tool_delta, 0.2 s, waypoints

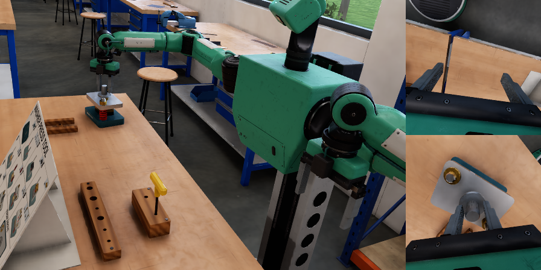R -355 575 1551, 1 100 0, 97 -1 -24, 37. L 285 420 618, 0 100 0, 51 0 -86, 110. Base. Camera 1592, 5 43 90, 99 -11 0

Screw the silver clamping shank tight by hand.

R500500498501500500500 L499500500 B500501500
